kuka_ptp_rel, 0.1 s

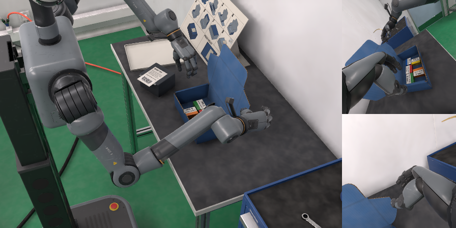R joints 13 14 3 102 38 -52 50, 674 -209 207, 37 80 -48, 90 -43 -2, 46, tips 17 15 123, 26 78 125, 6 78 125, -15 79 121. L joints 103 70 -137 108 18 19 63, 539 133 169, 6 -13 -99, -34 93 -15, 48, tips 17 -14 124, 26 -78 125, 6 -79 125, -13 -40 66. Torso joints 763. Base. Camera 50 -1138 1271, 22 67 -70, 94 -33 -2

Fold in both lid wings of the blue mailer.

R: PTP_REL {A1 0.05, A2 0.00, A3 -0.01, A4 -0.09, A5 0.00, A6 0.02, A7 -0.01}
R: GRIP(45.9)
L: PTP_REL {A1 -0.73, A2 2.40, A3 0.44, A4 0.31, A5 1.23, A6 0.42, A7 0.68}
L: GRIP(48.2)
